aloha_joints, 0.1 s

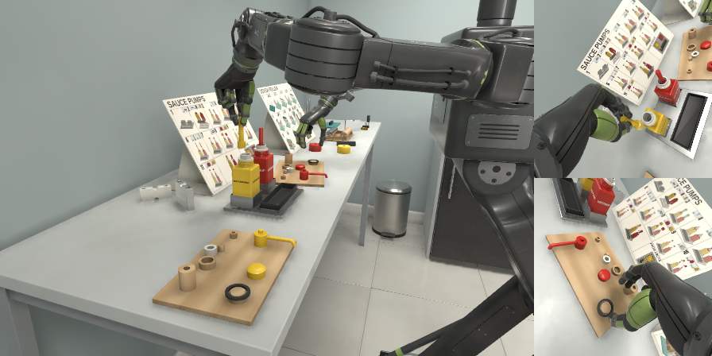R joints 100 83 -114 102 106 -42 -30, 447 -378 88, 0 1 -100, 77 64 0, 57, tips 15 11 124, 24 82 125, 6 83 125, -10 40 66, -22 39 60. L joints 95 37 -82 94 83 -65 20, 544 75 237, -1 -1 -100, -76 65 0, 2, tips 15 -36 124, 24 -53 126, 6 -54 125, -10 -43 56, -22 -42 51. Torso joints 454. Base. Camera 233 896 372, 27 -91 -31, -96 -29 0
[1.650, 0.639, -1.424, 1.647, 1.454, -1.142, 0.344, 0.02, 0.015, -0.036, 0.124, 0.024, -0.053, 0.126, 0.006, -0.054, 0.125, -0.010, -0.043, 0.056, -0.022, -0.042, 0.051, 1.750, 1.446, -1.990, 1.789, 1.855, -0.735, -0.517, 0.59, 0.015, 0.011, 0.124, 0.024, 0.082, 0.125, 0.006, 0.083, 0.125, -0.010, 0.040, 0.066, -0.022, 0.039, 0.060, 0.454, 0.000, 0.000, 0.000]

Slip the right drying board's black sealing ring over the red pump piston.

[1.640, 0.584, -1.431, 1.635, 1.414, -1.132, 0.393, 0.00, 0.016, -0.047, 0.121, 0.023, -0.048, 0.123, 0.005, -0.048, 0.123, -0.010, -0.044, 0.055, -0.021, -0.042, 0.051, 1.697, 1.450, -2.003, 1.766, 1.874, -0.682, -0.579, 0.59, 0.015, 0.010, 0.124, 0.024, 0.082, 0.125, 0.006, 0.083, 0.125, -0.010, 0.040, 0.066, -0.022, 0.039, 0.059, 0.454, 0.000, 0.000, 0.000]
